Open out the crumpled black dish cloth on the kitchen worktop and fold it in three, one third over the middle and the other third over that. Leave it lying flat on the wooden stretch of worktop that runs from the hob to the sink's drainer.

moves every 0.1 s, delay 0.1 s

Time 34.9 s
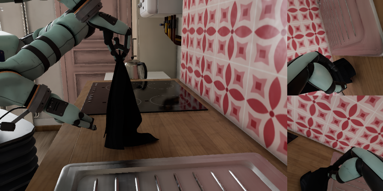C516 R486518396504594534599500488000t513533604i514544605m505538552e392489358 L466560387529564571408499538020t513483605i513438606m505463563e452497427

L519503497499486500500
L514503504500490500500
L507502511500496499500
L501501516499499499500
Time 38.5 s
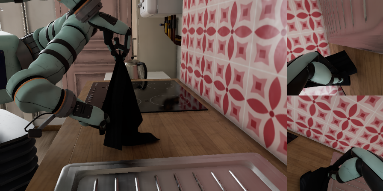C516 R486518396504594534599500488000t513533604i514544605m505538552e392489358 L473563395518564574403500523000t512469606i514458605m505463554e456496431

L485496504500506500500i505525486
L489497503500504500500e501500501
Le502503501
hold
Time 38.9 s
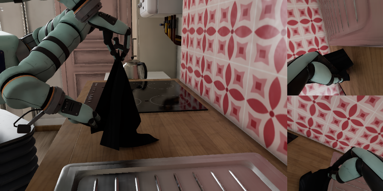C516 R486518396504594534599500488000t513533604i514544605m505538552e392489358 L468562396523565573405500531000t512468606i514459605m505462553e455493432

hold
hold
hold
hold
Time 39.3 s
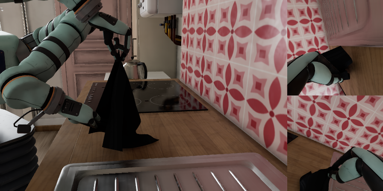C516 R486518396504594534599500488000t513533604i514544605m505538552e392489358 L468562396523565573405500530000t511467605i514459605m505462553e455494432

hold
hold
hold
hold
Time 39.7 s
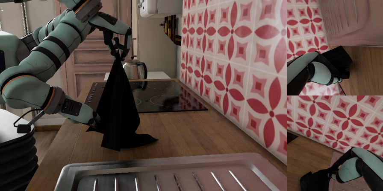C516 R486518396504594534599500488000t513533604i514544605m505538552e392489358 L468562396523565573405500530000t509465605i515460604m505462553e455494432

Lt506474488
hold
Lt508475488
hold
